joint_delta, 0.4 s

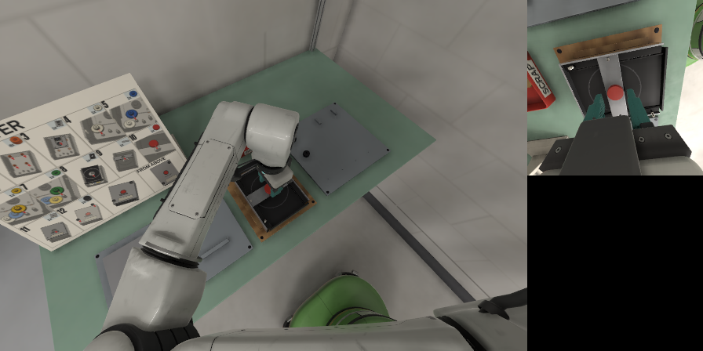R joints -71 69 103 122 -65 -91 38, 651 31 68, 0 0 -100, -100 1 0, 42. Torso joints 511. Base. Head -34 64. Camera 493 160 542, 36 -25 -90, -57 -82 0

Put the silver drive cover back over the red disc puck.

R417536491499465513587496
